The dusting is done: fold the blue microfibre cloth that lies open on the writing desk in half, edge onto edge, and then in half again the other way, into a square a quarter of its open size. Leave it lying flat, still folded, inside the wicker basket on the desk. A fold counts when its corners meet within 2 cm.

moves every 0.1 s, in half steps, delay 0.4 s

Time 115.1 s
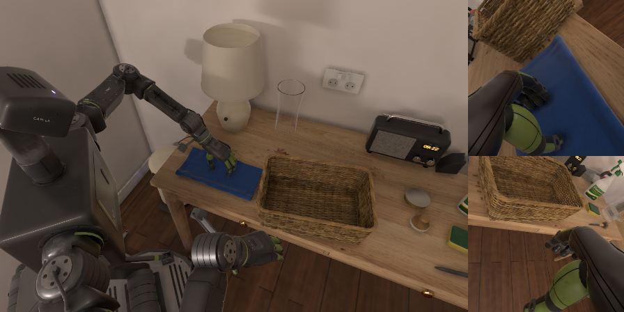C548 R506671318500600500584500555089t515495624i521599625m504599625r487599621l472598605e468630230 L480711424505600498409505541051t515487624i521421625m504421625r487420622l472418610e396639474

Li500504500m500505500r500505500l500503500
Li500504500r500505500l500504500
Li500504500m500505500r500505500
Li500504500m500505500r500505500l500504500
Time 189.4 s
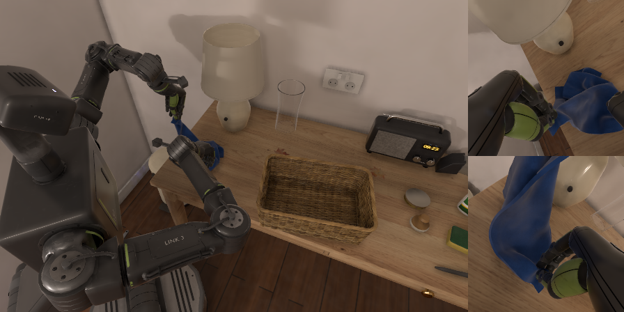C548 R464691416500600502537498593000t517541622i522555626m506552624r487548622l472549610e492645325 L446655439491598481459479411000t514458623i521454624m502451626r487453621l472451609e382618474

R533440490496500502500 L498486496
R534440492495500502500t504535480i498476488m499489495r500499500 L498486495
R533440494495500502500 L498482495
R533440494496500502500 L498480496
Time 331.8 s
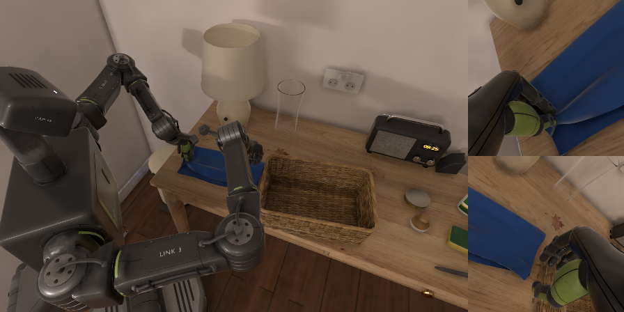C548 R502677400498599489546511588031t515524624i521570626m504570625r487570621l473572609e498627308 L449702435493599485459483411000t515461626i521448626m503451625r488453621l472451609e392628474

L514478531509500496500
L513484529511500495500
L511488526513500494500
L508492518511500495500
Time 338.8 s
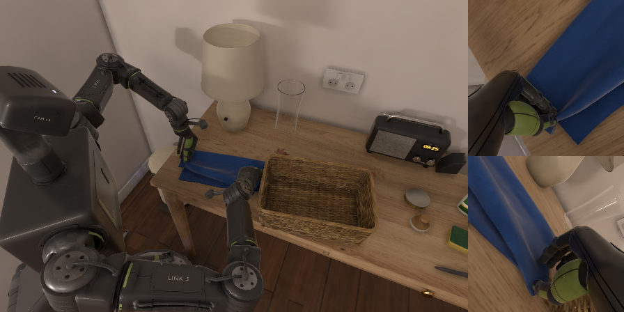C548 R509710404532592525505473596025t516527624i521567626m504567626r487568621l473570609e496655295 L448703433478585452464447423000t515461626i521449626m503451625r488453621l472451609e385629475

L513448499516500493500
Rt499496500 L515450495518500492500
L516454491518500492500
L516460491516500493500
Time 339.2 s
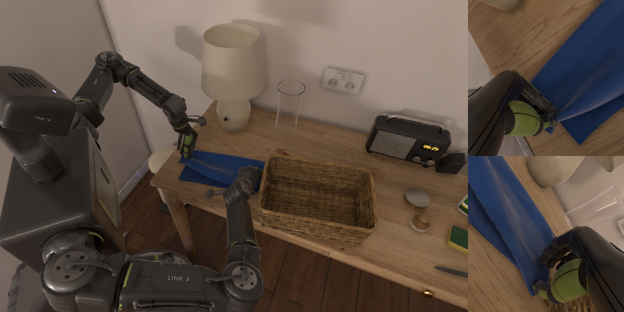C548 R509710404532592525505473596026t515527625i521567626m504567626r487568621l473570609e496655295 L449696433481589459463455419000t515461626i521448626m503451625r488453621l472451609e386626475

L512470493513500494500e523476492
R499500498 L508480492507500497500
L504490494504500498500
L501496497
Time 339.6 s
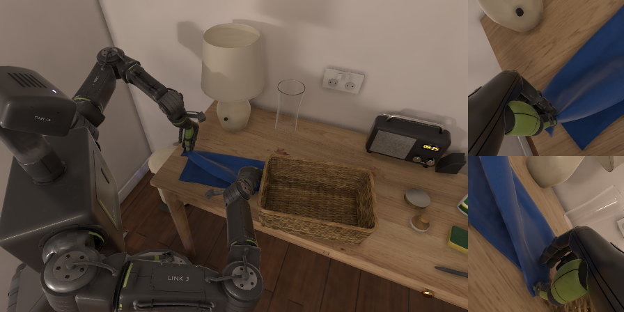C548 R509710404532592525505473596026t514526624i521567626m504567626r487568621l473570609e496655295 L454686433488595473460470413000t515461626i521448626m503451625r488453621l472451609e390622474

hold
Rt501498501
hold
R498494496t501486500i500511500m500511500r500510500l500510500
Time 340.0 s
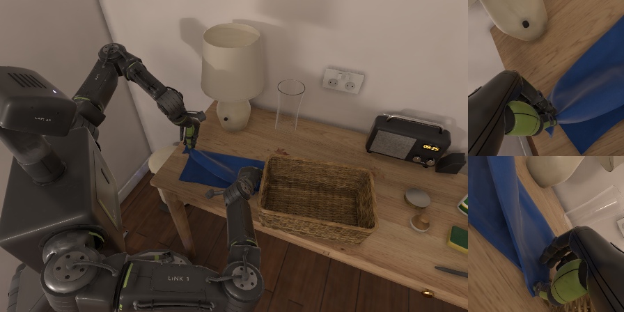C548 R509710404532592525505473596026t514526624i521567626m504567626r487568621l473570609e496655295 L454684432489596475460473413000t515461626i521448626m503451625r488453621l472451609e393620473

R496484495t501477499i500517500m500516500r501514501l500514500
R489472496502500504500t501485499i500508500m500508500r501508500l500508500
R479460496504502509500t501479498i500513500m500513500r500513500l500512499
R470458500508504514500t500493500r500510500
R461466506507506516500t500498500l500508499
R457478510507506516500
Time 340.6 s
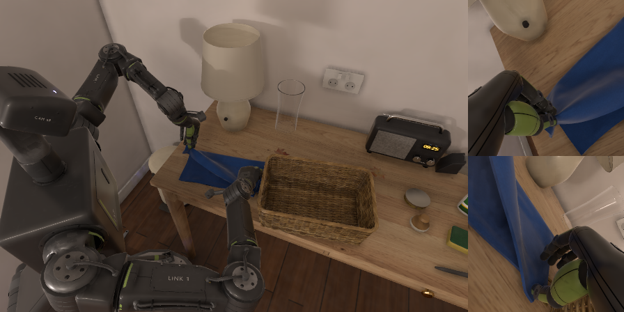C548 R509708403532592524505473596053t515511624i521579626m504579626r487579622l473581609e497654294 L454684432489596475460472413000t515461626i521448626m503451625r488453621l472451609e392620473

R454486516508506514500
R453492517507506512500
R452498519507504510500
R454500520508504508500
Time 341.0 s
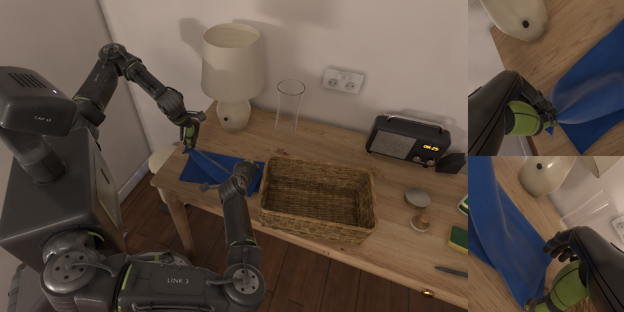C548 R502701404523593528511469594072t515502624i521589626m504589626r488589622l472591608e497654293 L454684432489596475460472413000t515461626i521448626m503451625r488453621l472451609e392620473

R460504518507504506500
R465506515507502506500
R476506510
R485502506
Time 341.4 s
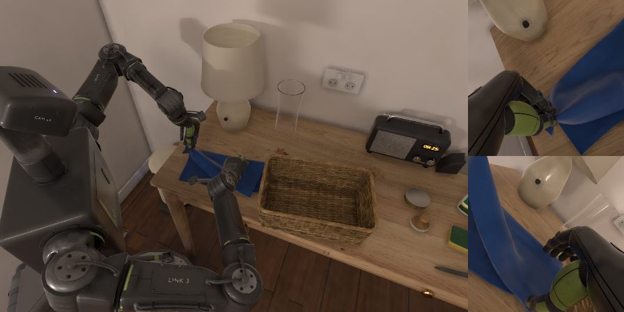C548 R492700409516593532518465592070t515504624i521589626m504589626r488589622l473591608e495660297 L454684432489596475460472413000t515461626i521448626m503451625r488453621l472451609e392620473

hold
R499500498501500502500
hold
hold
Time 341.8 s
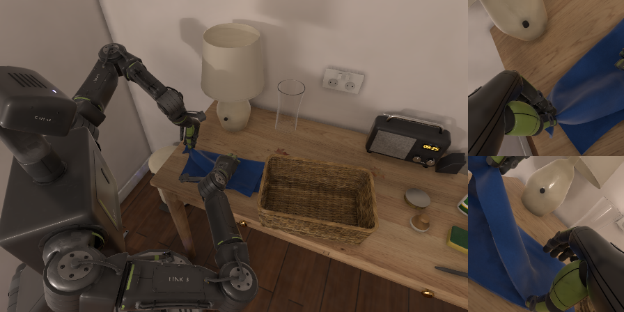C548 R485702412513593535520463591070t515504624i521589626m504589626r488589622l473591608e493664299 L454684432489596475460472413000t515461626i521448626m503451625r488453621l472451609e393620473

hold
R490498498t500497500i500504499m500504499r500505500l500504499
R480498500500498500500
R471498504500496500500i500503500m500503500
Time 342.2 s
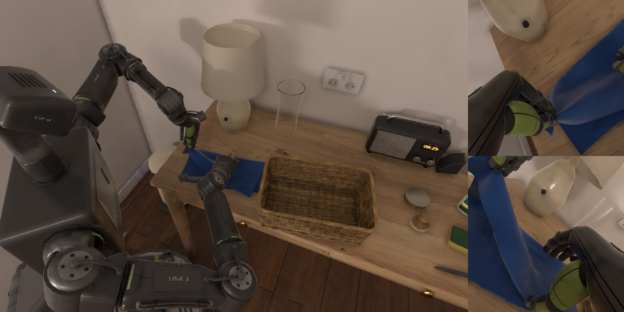C548 R485702412513593535521463591070t515504624i521589626m504589626r488589622l473591608e493664299 L454684432489596475460472413000t515461626i521448626m503451625r488453621l472451609e393620473

R467500506498496501500
R466502508499496503500
R469504514499494503500
R474506520498494501500
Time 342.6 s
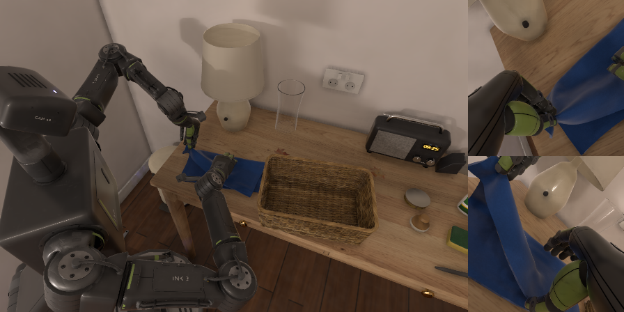C548 R481702413512593535519463591077t515501624i521593625m504593625r488594622l473593608e493665300 L454684432489596475460472413000t515461626i522448626m503451625r488453621l472451609e393620473

R478508525500496500500
R481510526500496500500
R483510527
R497506528
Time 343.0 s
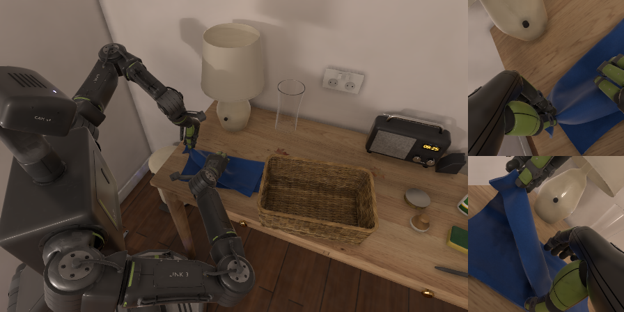C548 R475704416510593534516464592077t515501624i521593626m504593625r488594622l473593608e492666305 L454684432489596475460472413000t515461626i522448626m503451625r488453621l472451609e393620473

R508502527
R513500520
R513498514
hold
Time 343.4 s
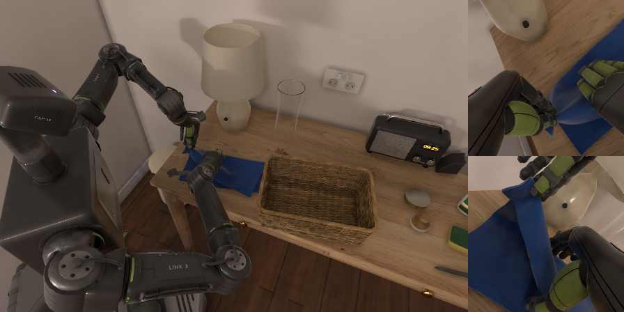C548 R473706424509593534515465592077t515501624i521593626m504593625r488594622l473593608e490667311 L454684432489596475460472413000t515461626i522448626m503451625r488453621l472451609e393620473

hold
R499498498
hold
hold
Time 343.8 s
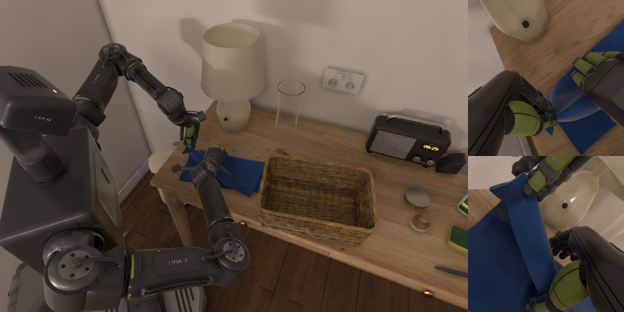C548 R475706426509593534515465592077t515501624i521593626m504593625r488594622l473593608e490666314 L454684432489596475460472413000t515461626i522448626m503451625r488453621l472451609e393620473

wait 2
R496494486t500505501i500498500m500497500r500497500l500496501
R493492475t500513501i500489500m500489500r500489500l500489502
R495490463498500501500t500513500m500488500r500489500l499487501
R499486457496500502500i500490500m500488500r500489500
R509482457494502501500t499509500i500489500m500488500r500488500l499497498
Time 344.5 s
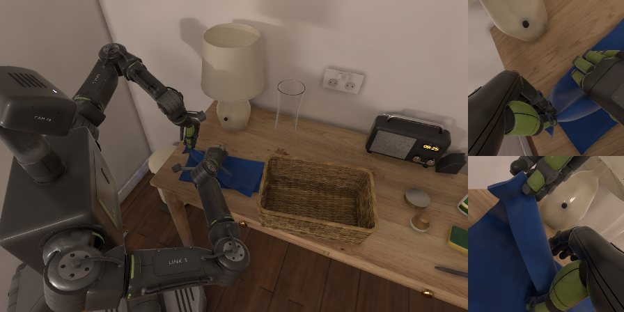C548 R475706426509593535514465592076t515502624i521593626m504592626r488594622l473592608e490666313 L454684432489596475460472413000t515461626i522448626m503451625r488453621l472451609e393620473

R517480460491504500500t499509500i500489500m500488500r500488500l500493499
R523478464491504500500t500509500i500488500m500489500r500488500l500490500
R527478466491504500500t500509500i500493500m500494500r500494500l500495500
R530480469491506500500t500504500i500495500r500496500l500496500
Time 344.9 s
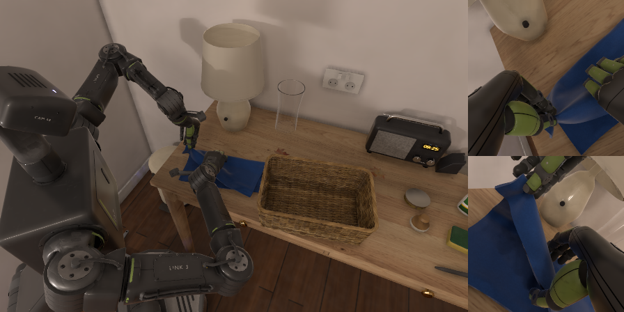C548 R475704417509594532515467593048t515515624i521579626m504577626r488579622l473578609e492664307 L454684432489596475460472413000t515461626i522448626m503451625r488453621l472451609e393620473

R530482469488506499500t500504500i500497500m500498500r500497500l500497500
R533484470488506499500t501507498i500494499m500496499r500492500l500491500
R536488473491506500500t502520494i499488497m500492498r500492500l500492500
R539496474492506497500t499500500i500500499m499500500r500501500l500501500
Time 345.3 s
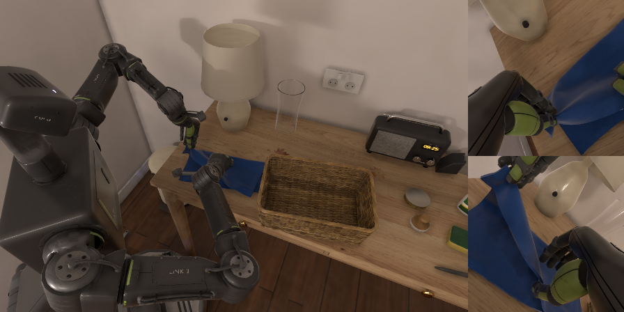C548 R481699410510596525519473594027t515526625i521568626m504567626r488568622l473571609e495657302 L454684432489596475460472413000t515461626i522448626m503451625r488453621l472451609e393620473

R540502476494506496500t499495502i500504501m500502501
R541508480496506495500t499490503m500504501
R541510484496506495500
R539512489496506495500
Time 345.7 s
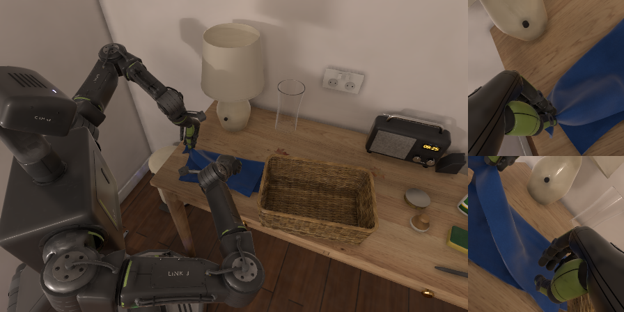C548 R489698404512598518523480595007t516538622i520559624m504561624r488561622l473563609e497652298 L454684432489596475460472413000t515461626i522448626m503451625r488453621l472451609e393620473

R534512492498506495500
R525510493498504496500
R515508494499502498500
R507502497
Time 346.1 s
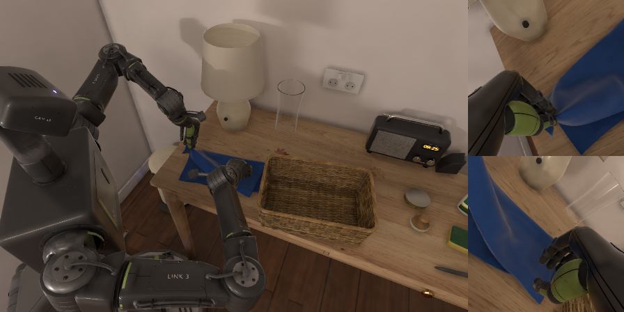C548 R498700401516598514527482595022t515529624i521565626m504565625r488566622l473568609e497651296 L454684432489596475460472413000t515461626i522448626m503451625r488453621l472451609e392620473

hold
hold
hold
R507512501514504502500
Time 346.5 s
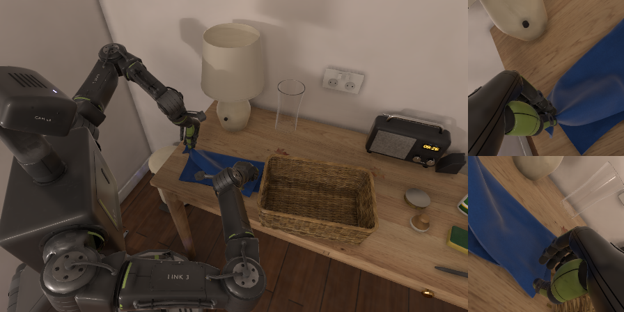C548 R502702400518598513528483594022t515529624i521565626m504565625r488566622l473568609e497652296 L454684432489596475460472413000t515461626i522448626m503451625r488453621l472451609e392620473

R513524505525506507500
R512530501518504505500
R504524500507500501500
R499520498
R497514499
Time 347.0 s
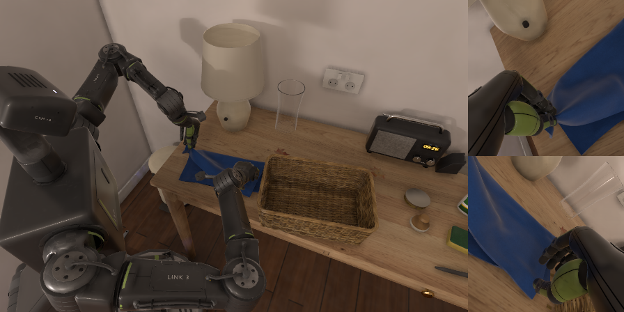C548 R503705401516597521531475592022t515529624i521565626m504565625r488566622l473568609e496656293 L454684432489596475460472413000t515461626i522448626m503451625r488453621l472451609e392620473

R499510498
R499506498
hold
hold
